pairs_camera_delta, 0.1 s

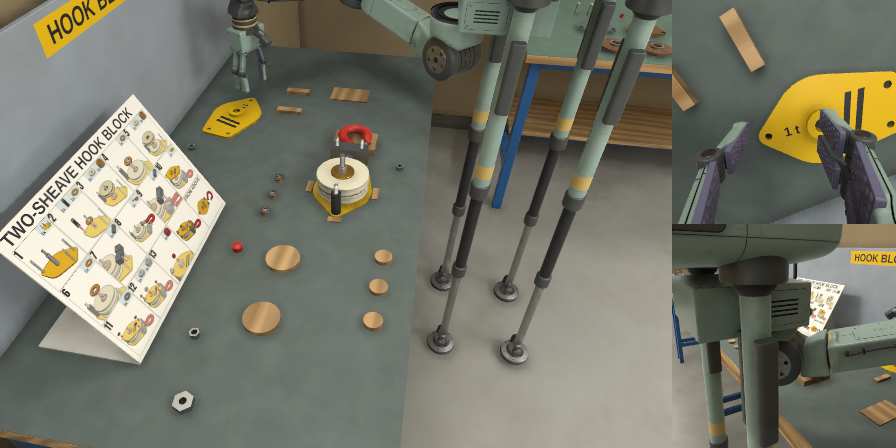R -230 -398 1400, 1 73 68, -63 53 -56, 64. Base. Camera 1603, 0 -73 -68

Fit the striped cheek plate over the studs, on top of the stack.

position x=-39 y=+32 z=+1 rotation rx=+0.4 ry=-9.2 rz=-7.9
